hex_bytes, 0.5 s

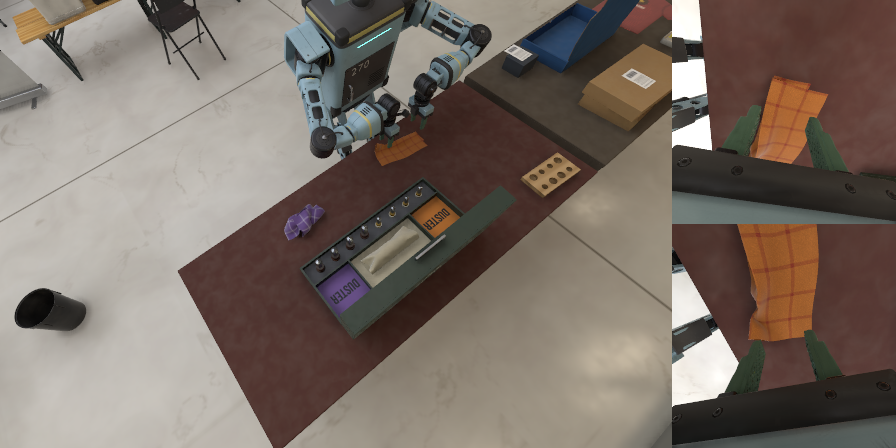R 126 1132 981, 0 100 0, 55 0 -84, 47. L 279 1133 1081, 0 100 0, 56 0 -83, 53. Base. Camera 2036, -8 89 45, 100 9 0

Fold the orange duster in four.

7D08BEA5883681296A98A79C978A388218128B7919800800800
